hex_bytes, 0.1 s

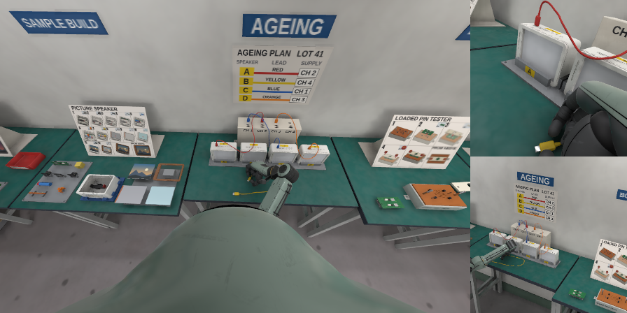R 82 790 407, -36 93 -12, -37 -2 93, 11, tips 22 35 128, 23 78 131, 8 53 89, -13 48 79. Base. Camera 1575, 0 81 58, 100 0 0

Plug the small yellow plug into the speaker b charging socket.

7F980680485080473AE79800800800800800800800800800800800800800800800
